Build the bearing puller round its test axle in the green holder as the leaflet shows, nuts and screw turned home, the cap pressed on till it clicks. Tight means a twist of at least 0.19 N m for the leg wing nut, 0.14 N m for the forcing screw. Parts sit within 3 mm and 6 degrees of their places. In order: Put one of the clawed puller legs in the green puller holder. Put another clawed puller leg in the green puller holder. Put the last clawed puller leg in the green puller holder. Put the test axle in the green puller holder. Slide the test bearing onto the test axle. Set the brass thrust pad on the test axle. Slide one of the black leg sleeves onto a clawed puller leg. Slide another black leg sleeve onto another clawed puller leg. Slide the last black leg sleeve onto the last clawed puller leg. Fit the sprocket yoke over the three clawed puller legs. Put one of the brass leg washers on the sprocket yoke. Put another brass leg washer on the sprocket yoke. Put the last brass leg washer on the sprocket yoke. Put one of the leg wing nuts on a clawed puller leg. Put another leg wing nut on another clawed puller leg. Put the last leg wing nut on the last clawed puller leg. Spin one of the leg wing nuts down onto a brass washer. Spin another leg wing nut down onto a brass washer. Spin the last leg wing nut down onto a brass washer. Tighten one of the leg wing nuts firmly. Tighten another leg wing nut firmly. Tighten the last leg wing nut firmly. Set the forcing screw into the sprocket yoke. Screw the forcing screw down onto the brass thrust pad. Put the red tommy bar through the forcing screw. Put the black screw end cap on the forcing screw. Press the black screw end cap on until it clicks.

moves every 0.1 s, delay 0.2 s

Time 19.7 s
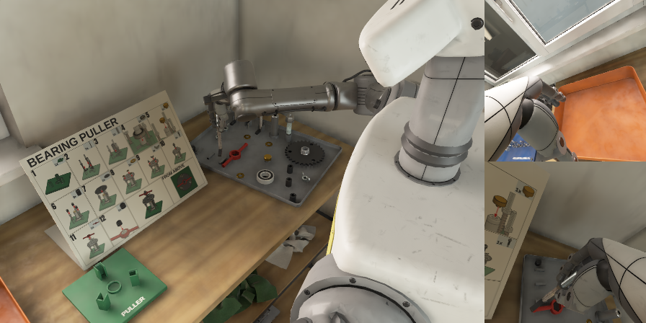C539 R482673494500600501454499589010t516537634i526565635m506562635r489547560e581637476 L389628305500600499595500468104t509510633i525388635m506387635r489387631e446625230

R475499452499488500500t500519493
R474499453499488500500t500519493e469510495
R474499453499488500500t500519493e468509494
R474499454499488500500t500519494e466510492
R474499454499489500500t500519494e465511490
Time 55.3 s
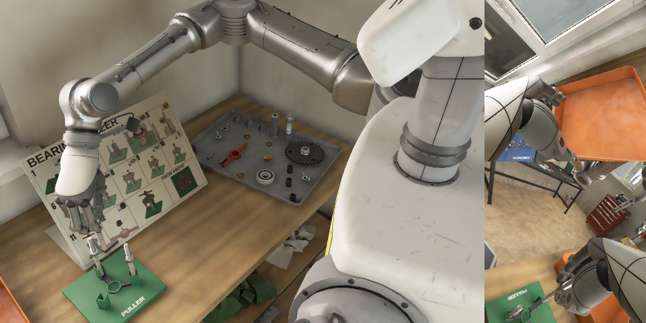C539 R428653381500600500496500400011t516535633i525562635m506562635r489547560e496578453 L389628305500600500595500468104t509510633i525388635m506387635r489387631e446625229

R496533489500483500500t497518494e480534475 Le499501502
R499533494500484500500t497518494e484531478
R500527497500487501500t497518494e489525483
R501520499500491501500t497518494i499491497e492519486
R501511500500495501500t497518494
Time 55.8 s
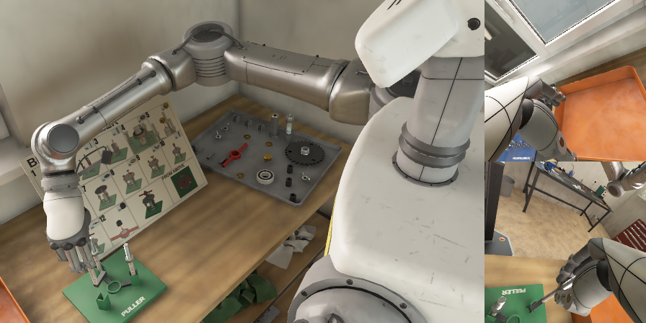C539 R425670374500600499527499404011t516535633i525562635m506562635r489547560e486594441 L389628305500600500595500468104t509510633i525388635m506387635r489387631e446625230

R502504500t497518494
Rt497518494
Rt497518494
Rt497518494
Rt497518494
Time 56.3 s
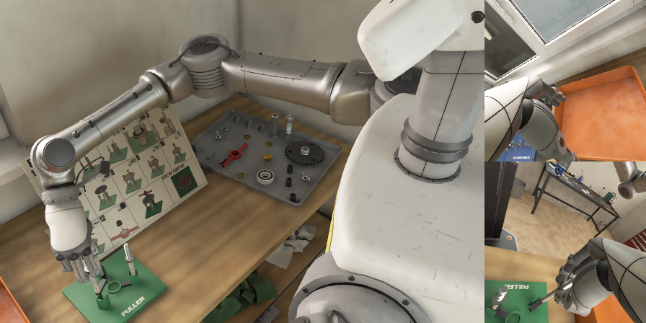C539 R425674374500600499531500405010t516535633i526562635m506562635r489547560e485596440 L389628305500600500595500468104t509510633i525388635m506387635r489387631e446624229

Rt497518494
R502498502t497518494
R502498502500499500500t496518494
Rt496518494
Rt496518494
Rt496518494
Rt496518494
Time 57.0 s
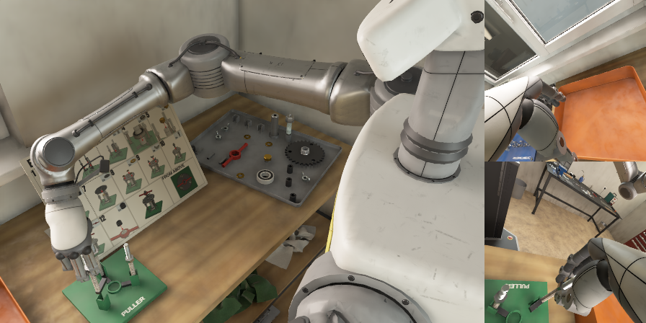C539 R425673374500600499532500405010t516535633i526562635m506562635r489547560e485596440 L389628305500600500595500468104t509510633i525388635m506387635r489387631e446624229

R503501502500501500500t496518494
R503503503499501500500t496518494
R503503503498501500500t496518494
R503503503498501501500t496518494
R503504503498501501500t496518494
R503503503t496518494
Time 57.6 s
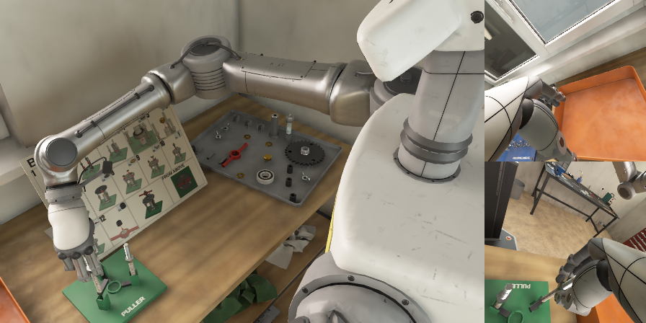C539 R426675375499600497530498405010t516535633i526562635m506562635r489547560e486598441 L389628305500600500595500468104t509510633i525388635m506387635r489387631e446624229

R502503502499501500500t496518494
R501503501t496518494
R501503500t496518494
R502503500t496518494
R502503500t496518494
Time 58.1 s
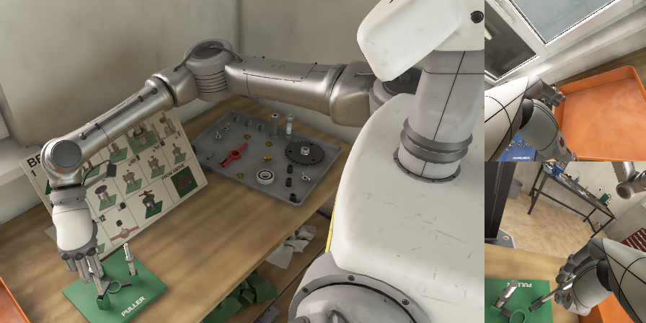C539 R426678376499600496529496404010t516535633i526562635m506562635r489547560e487600442 L389628305500600500595500468104t509510633i525388635m506387635r489387631e446624229

R502503499t496518494
R501504499t496518494
R501504499t496518494
R501504499t496518494
R502504499t496518494
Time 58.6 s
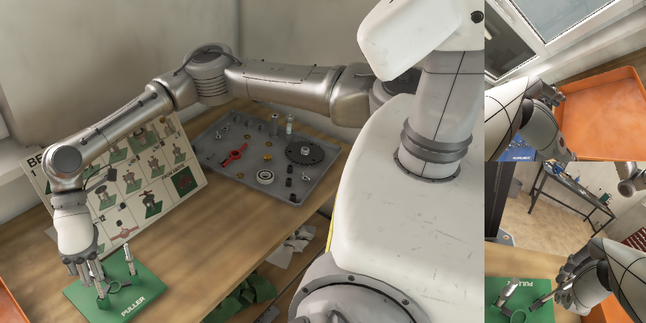C539 R426680376499600496529496404010t516535633i526562635m506562635r489547560e487602441 L389628305500600500595500468104t509510633i525388635m506387635r489387631e446624229

R502504499t496518494
R501504499t496518494
R501504500t496518494
R502503500t496518494
R502503500t496518494
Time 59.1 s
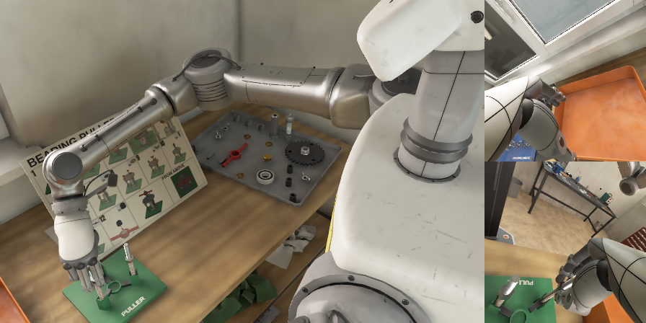C539 R426683375499600496529496404010t516535633i526562635m507562635r489547560e487604440 L389628305500600500595500468104t509510633i525388635m506387635r489387631e446624229

R502503500t496518494
R501503500t496518494e496501494
R501503500t496518494
R502503500t496518494
R502504500t496518494
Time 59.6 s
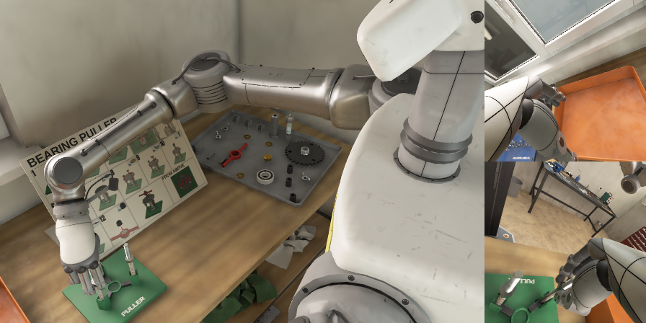C539 R425686375499600496529496404010t516535633i526562635m507562635r489547560e486605439 L389628305500600500595500468104t509510633i525388635m506387635r489387631e446624229

Rt496518494
R502499500t495518494
R502499501t495518494
Rt495518494
Rt495518494
Rt495518494
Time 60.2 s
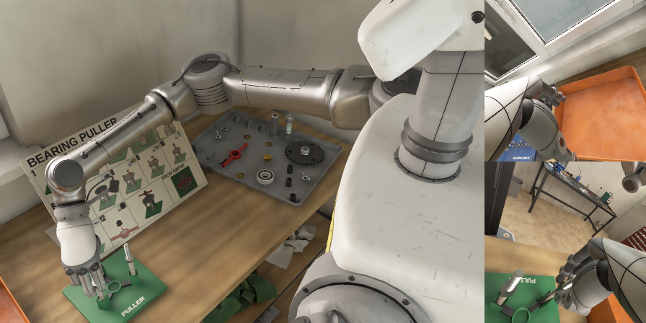C539 R426687375499600496529496404010t516535633i526562635m507562635r489547560e486606439 L389628305500600500595500468104t509510633i525388635m506387635r489387631e446624229

Rt495518494
Rt496516495m500492497
Rt498507498i499496499m500497499
R501498500t500500499i500501500m499500500
Rt500499500m500501500
Ri500501500
Ri500501500m500501500
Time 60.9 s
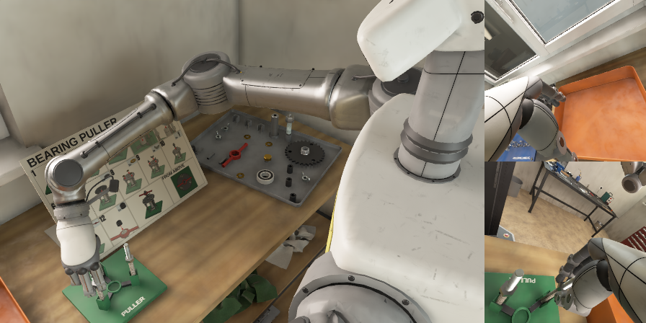C539 R426687375499600496529496404013t516533633i526563635m506563635r489547560e486606439 L389628305500600500595500468104t509510633i525388635m506387635r489387631e446624229

Rt500499500i500502500m500502500
R502490501t499495500i500507500m500507500r500499502
R502478501t499492500i500509500m500509500r500498505
R502465501500501500500t499494500i499507500r500499506
R503456502500503500500t500498500r500499506e503473509
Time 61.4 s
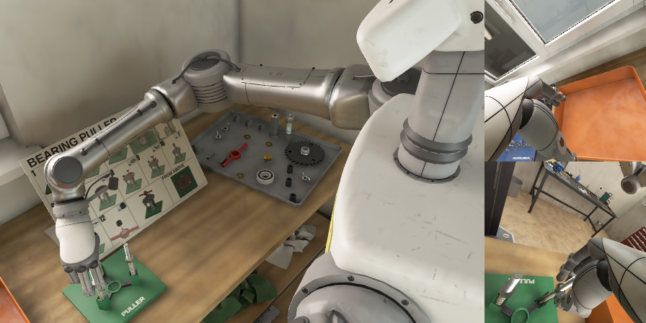C539 R426682375499600496529496404025t515529634i526570635m507570635r489546562e487603441 L389628305500600500595500468104t509510633i525388635m506387635r489387631e446624229

R509461512500508500500t500501500r500499505e511471520
R517476526501515500500i500501500r500498504e523478533
R522489534500518499500r500499503e530486538
R524497537499519499500e532486535
R525502537499519499500r500500501
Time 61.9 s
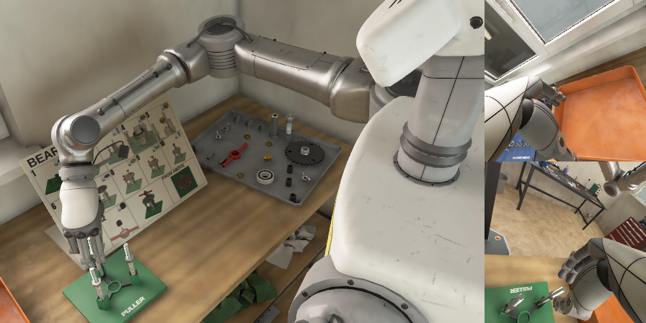C539 R431666384498600497510498400030t515527634i526574635m506574635r489544570e496589455 L389628305500600500595500468104t509510633i525388635m506387635r489387631e446624229

R525503536500518499500
R524503537500518499500
R524503537500518500500e535486523
R525503537500518500500
R525503537500519499500
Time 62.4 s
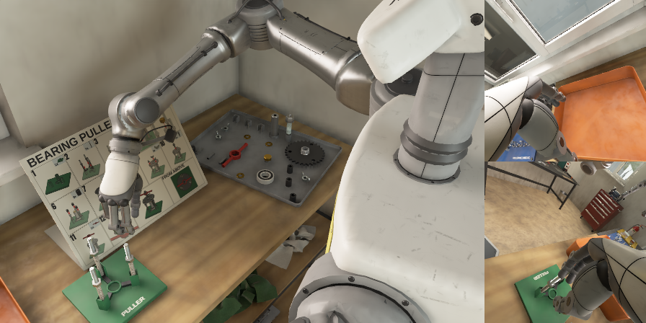C539 R444668404498600497474497403030t515527634i526574635m506574635r489544571e517581472 L389628305500600500595499468104t509510633i525388635m506387635r489387631e446624229

R524504536500519499500
R523503536500518500500e533485512
R524503536500518500500e532486510
R524503536500518499500
R524503536501518499500
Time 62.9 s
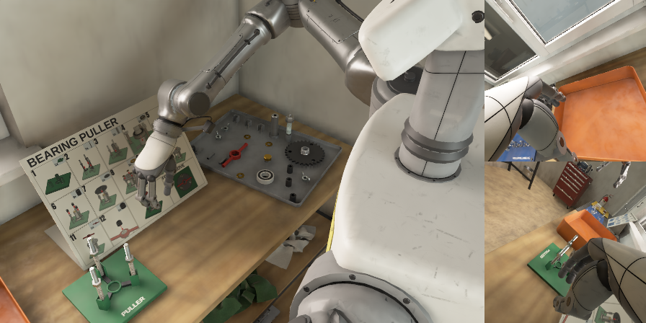C539 R457670425498600498442497419030t515527634i526574635m506574635r489544571e537573480 L389628305500600500595500468104t509510633i525388635m506387635r489387631e446624229

R524503536501519499500
R524503536500519500500
R525504536500518500500
R524503536500518500500
R524503535500519500500
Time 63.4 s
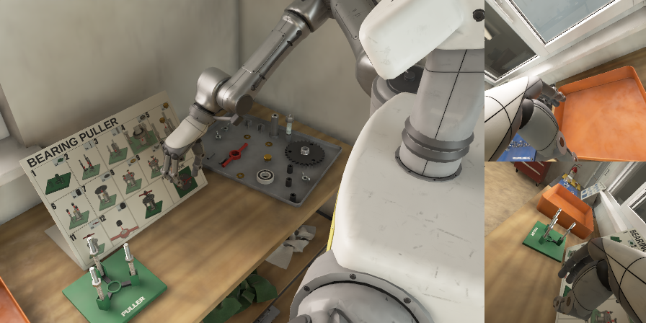C539 R469672445499600498417498444030t515527634i526574635m506574635r489544571e559573485 L389628305500600500595500468104t509510633i525388635m506387635r489387631e446624229

R524504535499519500500
R523504536499518500500
R523503536500518500500
R523503535500519499500
R524503536500519499500
